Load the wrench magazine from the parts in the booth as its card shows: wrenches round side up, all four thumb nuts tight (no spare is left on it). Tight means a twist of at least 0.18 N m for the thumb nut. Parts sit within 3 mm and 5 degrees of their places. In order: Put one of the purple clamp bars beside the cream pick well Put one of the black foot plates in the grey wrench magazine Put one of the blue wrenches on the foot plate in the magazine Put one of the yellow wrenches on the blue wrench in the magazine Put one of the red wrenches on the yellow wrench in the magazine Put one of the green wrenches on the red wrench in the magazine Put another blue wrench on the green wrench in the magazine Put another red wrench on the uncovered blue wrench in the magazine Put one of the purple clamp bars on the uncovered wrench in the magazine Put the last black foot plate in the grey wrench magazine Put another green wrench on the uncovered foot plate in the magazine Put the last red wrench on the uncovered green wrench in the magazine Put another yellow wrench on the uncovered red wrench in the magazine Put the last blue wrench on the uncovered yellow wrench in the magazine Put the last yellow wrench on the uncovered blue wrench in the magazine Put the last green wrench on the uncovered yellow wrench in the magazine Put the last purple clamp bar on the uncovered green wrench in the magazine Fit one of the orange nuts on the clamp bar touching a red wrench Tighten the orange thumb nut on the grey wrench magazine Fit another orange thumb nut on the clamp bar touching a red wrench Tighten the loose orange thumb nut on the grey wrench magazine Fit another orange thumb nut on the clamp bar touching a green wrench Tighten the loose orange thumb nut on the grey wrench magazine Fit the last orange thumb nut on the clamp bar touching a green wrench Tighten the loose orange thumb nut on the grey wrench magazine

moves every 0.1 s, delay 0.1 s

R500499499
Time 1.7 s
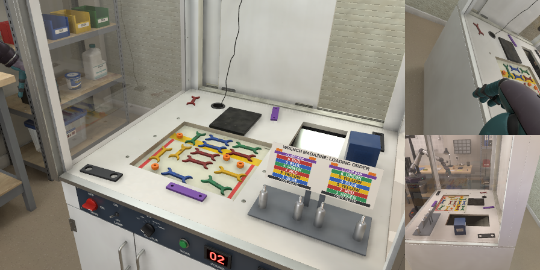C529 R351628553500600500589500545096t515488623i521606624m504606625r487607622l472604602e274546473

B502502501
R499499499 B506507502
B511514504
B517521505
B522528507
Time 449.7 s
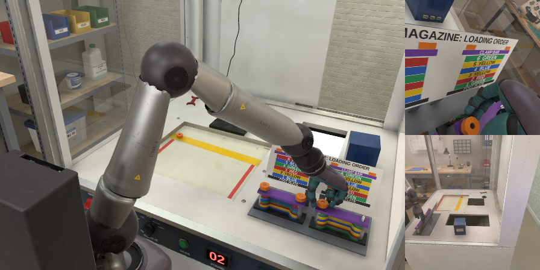C529 R581654430499600499597501523031t515524624i524570626m506569625r490541564l478540558e486553397

R500498499501459499500r500499501e523510446
R500498499501458500500l501499501
R500498500501455500500
R500497500502446500500
R500497500502438500500e545542452
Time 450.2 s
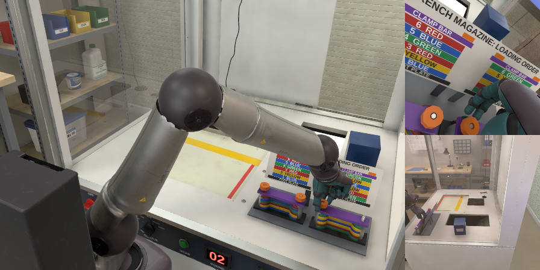C529 R581654430500600498565502576031t515524624i524570626m506569625r490540566l479539560e496558375

R500497499502432501500
R500498499502430501500
R499499498502430501500
R499500498501437501500
R499500498501458501500
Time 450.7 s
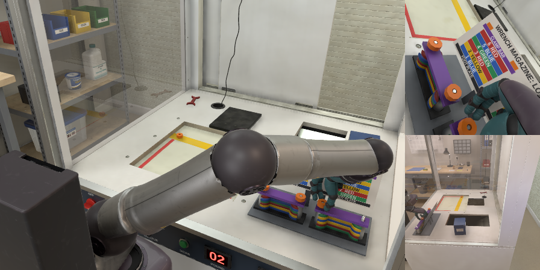C529 R581653430501600500471501596031t515524624i524570626m506569625r490540566l479539560e517577362

R499500499500479501500
hold
hold
hold
R499499500500501500500t500502500i500497499m500498500
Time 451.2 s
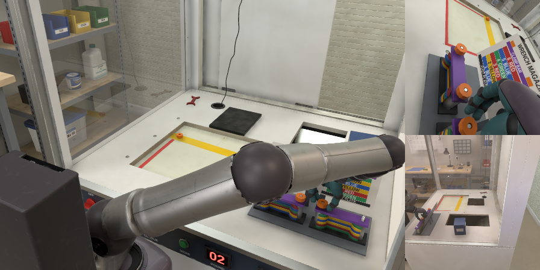C529 R582654429500600500446500584031t515524624i524570626m506569625r490540566l479539560e524586366

R499499500500502500500t500504500i500494499m500496500
R499499500500503500500t500504500i500495500m500496500
R499499500500506500500t500504500i500497500m500496500
R498499500500525500500i500501500m500499500
R498499500500546500500t501517495i499494498m499493497r500501498l500501498
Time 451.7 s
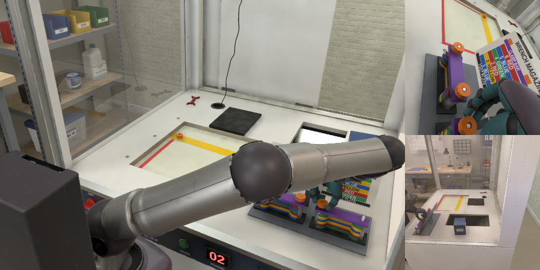C529 R582654430500600500451500587023t515527624i524564625m506564625r490540566l479539560e524585365

R498499499500562500500t503528490i498489496m499489495r500500497l501500497
R498499500501568500500t505531487i498486495m499488494r500500497l501500497
R498499501501569499500t507532486i498485495m500488495r500500497l501500497
R498499501500568499500t508535484i497484494m500487494r500500497
R498499501500561499500t508533486i497485495m500488495r500500497l500500498
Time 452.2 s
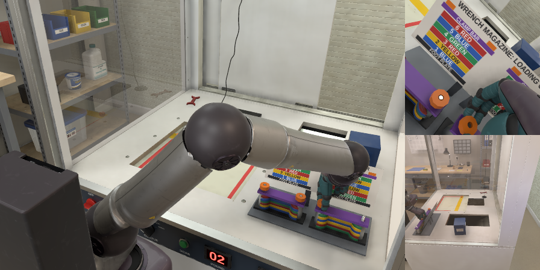C529 R582654429499600499539501592017t512530623i524563624m506561623r490540562l479539556e506567364

R498499502500552499500t508529487i498487495m499489495r500500497l500500498
R498499502500546499500t508525490i499489496m499491496l500500498
R498498502500543499500t507521493i499491497m500493497r500501497l500501498e472485555
R498498502500541499500t507518494i498492498m500495498l500501498
R499498502500540499500e480496548
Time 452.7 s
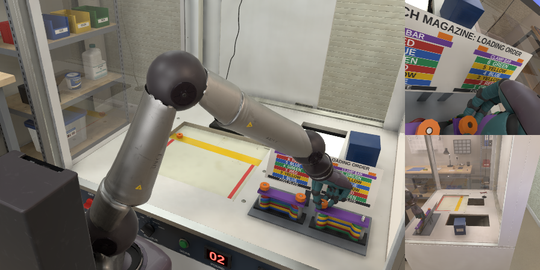C529 R582654429499600500592501540018t512530623i524564624m506562624r490540558l479540552e490554386

R499499503500541499500r499501499l500501499
R499499502500544499500t507521493i498489496m500492497
R500498502499548499500t507524491i498487495m500491496r500502499l500501499
R500498502499554499500e496515553
R500498502499561499500t507528489i498484495m500488495
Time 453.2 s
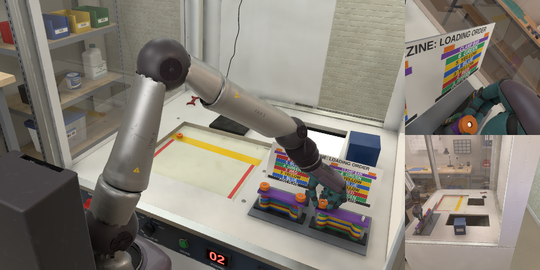C529 R581654429499600501595501468018t513530623i523564624m505562623r490543556l478542551e483556412

R500498502499566499500t507530488i498483495m500487495
R500498502498569499500
R500499502499569500500t507530488m500488495
R500499501499570500500t507527490i499486495m500490496
R501499501500570500500t507523493i499489497m500492497e549549521
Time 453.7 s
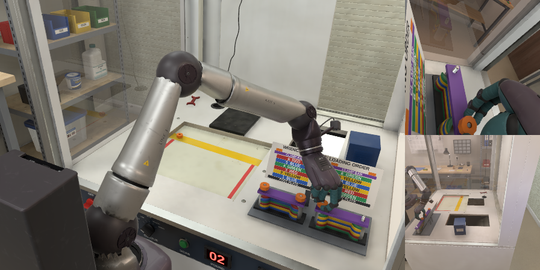C529 R581654429500600501533500406017t513530623i523563625m506561624r490543556l478542551e489566429

R501500501500570501500t507519494i499490497m500493497
R501500500500557501500t507516496i498492498m500494498
R501500500500534501500t506512497i499493498m500495498
R501499499500515501500t506510498i499494498m500496499
Rt505509498m500497499
